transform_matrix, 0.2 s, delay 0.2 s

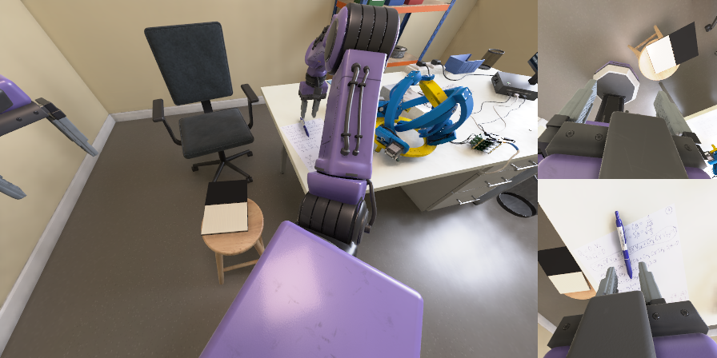R 301 -720 817, 0 0 -100, -78 -63 0, 36. L 487 -47 1020, 0 0 -100, 0 -100 0, 94. Camera 90 -65 1234, 32 -53 -79, -85 -52 0
right matrix: 0.628 -0.778 -0.003 0.301 -0.778 -0.628 0.003 -0.720 -0.004 0.001 -1.000 0.817; gripper: 0.036
left matrix: 1.000 0.000 0.001 0.487 0.000 -1.000 0.000 -0.047 0.001 0.000 -1.000 1.020; gripper: 0.094

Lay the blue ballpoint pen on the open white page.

right matrix: 0.630 -0.777 -0.006 0.302 -0.777 -0.630 0.002 -0.720 -0.005 0.003 -1.000 0.775
